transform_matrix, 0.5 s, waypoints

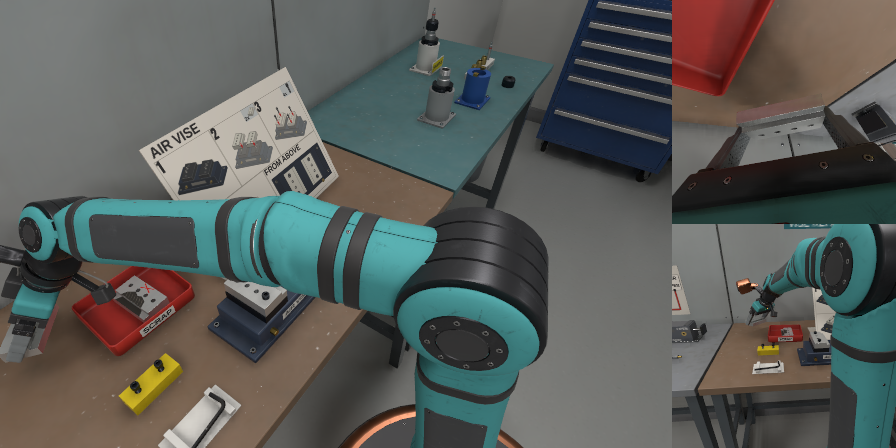R 766 71 937, 44 36 -82, -55 83 7, 96. Camera 165 256 1525, 25 -69 -68, -94 -34 0
matrix: -0.710 -0.548 0.443 0.766 -0.418 0.833 0.362 0.071 -0.567 0.072 -0.821 0.937; gripper: 0.096

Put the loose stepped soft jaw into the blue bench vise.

matrix: -0.936 -0.056 0.349 0.694 -0.009 0.991 0.135 0.012 -0.353 0.124 -0.927 1.006; gripper: 0.086
